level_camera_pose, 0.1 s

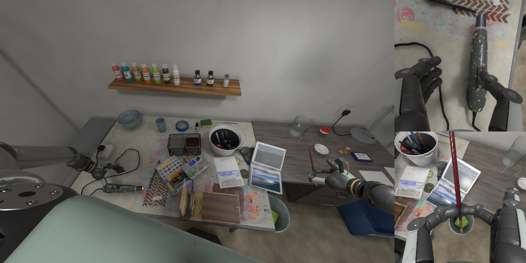R 524 588 272, -11 72 69, 95 -12 28, 1, tips 0 -11 129, 23 87 142, 0 8 130, -23 79 145. L -482 804 334, 48 88 -1, 2 -1 -100, 69, tips 0 45 144, 23 -43 147, 0 -42 146, -23 -42 147. Base. Head 17 49. Camera 880, 0 75 66, 100 0 0
R631647318489572569595488528001t500500500i500500500m500500500r500500500 L380701333548588499502499400069t500500500i500500500m500500500r500500500 B500500500 E500500

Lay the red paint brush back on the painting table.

R631647318489572569595488528000t500506496i500502498m500487492 L377703333547588501501500400070t500500501 E499500
